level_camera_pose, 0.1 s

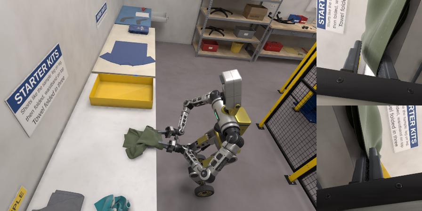R 132 1203 938, -96 -16 -22, 15 -99 3, 3. L 133 1181 807, -98 -9 15, -9 100 1, 28. Base. Camera 2010, 7 68 73, 99 -11 0
R533801484404484478515401503003 L533795452402491515491600501028 B500500500

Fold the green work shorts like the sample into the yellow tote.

R533800484403486479514401503000 L533795448402491515491600501028
